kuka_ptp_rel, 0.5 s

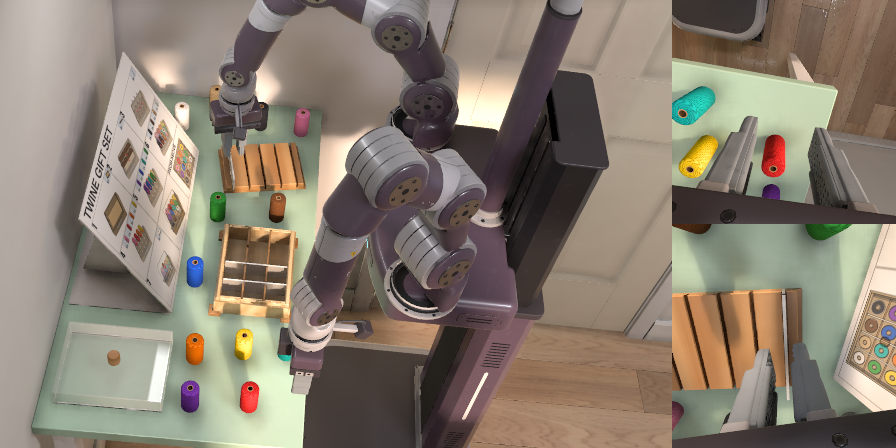R joints 7 31 26 103 1 20 62, 419 -228 87, 0 1 -100, 94 35 1, 18. L joints 33 8 30 134 0 8 -33, 247 311 132, 0 0 -100, 0 100 0, 46. Torso joints 733. Base. Camera 335 1106 1522, -7 -63 -77, -99 -4 13

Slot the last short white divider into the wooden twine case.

R: PTP_REL {A1 1.01, A2 2.24, A3 0.72, A4 -1.56, A5 0.52, A6 -1.51, A7 4.95}
L: PTP_REL {A1 -0.03, A2 -0.06, A3 0.01, A4 0.06, A5 -0.05, A6 -0.04, A7 0.08}
